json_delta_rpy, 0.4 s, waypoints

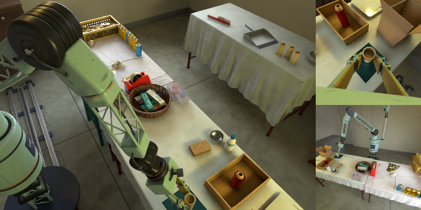R 659 -676 93, 36 -38 -85, -73 -68 0, 46. Base. Camera 365 -913 1055, 37 59 -72, 85 -53 1

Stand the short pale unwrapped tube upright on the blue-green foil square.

{"arm": {"position": {"x": 0.2, "y": -0.8, "z": -18.2}, "rotation": {"roll": -0.6, "pitch": 0.0, "yaw": -0.5}, "grip": 0.42}, "base": {"forward": 0.0, "left": 0.2, "turn_left": 0.0}}
